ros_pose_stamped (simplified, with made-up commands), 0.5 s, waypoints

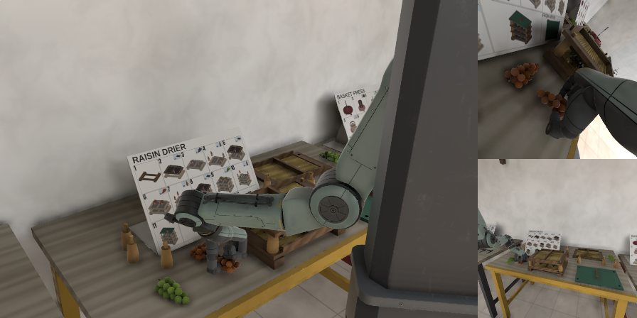R 304 382 25, -8 -7 -99, 84 -53 -3, 22, tips 22 27 129, 23 84 131, 8 53 79, -13 49 72. Base. Camera -660 245 782, 91 10 -41, 11 -99 1
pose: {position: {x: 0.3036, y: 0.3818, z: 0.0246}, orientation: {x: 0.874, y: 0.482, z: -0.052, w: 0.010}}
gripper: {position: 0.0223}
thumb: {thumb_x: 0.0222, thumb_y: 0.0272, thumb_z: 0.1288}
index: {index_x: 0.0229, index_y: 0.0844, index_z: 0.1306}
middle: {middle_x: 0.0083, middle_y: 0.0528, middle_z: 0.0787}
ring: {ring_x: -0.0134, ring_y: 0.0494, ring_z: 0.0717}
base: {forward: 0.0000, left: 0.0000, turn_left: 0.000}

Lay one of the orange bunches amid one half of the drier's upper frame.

pose: {position: {x: 0.3211, y: 0.3696, z: 0.0925}, orientation: {x: 0.792, y: 0.609, z: -0.050, w: 0.006}}
gripper: {position: 0.0078}
thumb: {thumb_x: 0.0222, thumb_y: 0.0291, thumb_z: 0.1281}
index: {index_x: 0.0232, index_y: 0.0799, index_z: 0.1291}
middle: {middle_x: 0.0083, middle_y: 0.0539, middle_z: 0.0765}
ring: {ring_x: -0.0134, ring_y: 0.0512, ring_z: 0.0675}
base: {forward: 0.0002, left: 0.0000, turn_left: 0.000}
